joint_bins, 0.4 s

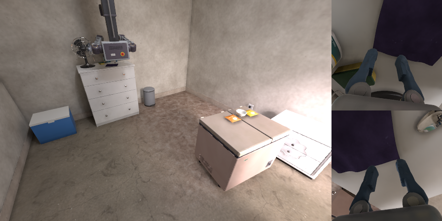R joints 121 -19 18 68 9 -51 -58, 468 -27 1009, 0 0 -100, 97 -23 0, 32. L joints 119 -17 -6 67 -21 -50 -73, 498 111 1009, 0 0 -100, -98 19 0, 32. Torso joints 562. Base. Camera -1966 176 1457, 79 -34 -51, -40 -92 0

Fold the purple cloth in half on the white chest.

128 128 128 128 128 128 128 113 127 127 128 127 129 128 128 113 128 128 128 128
